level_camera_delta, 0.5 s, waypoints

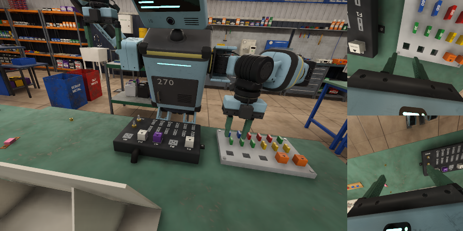R -272 36 673, 0 100 0, 99 0 -17, 110. L 216 266 427, 0 100 0, 99 0 -17, 42. Base. Camera 371, 2 44 90, 100 -6 0

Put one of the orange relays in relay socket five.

R500500500500500500500 L660507482500500499500 B500500500
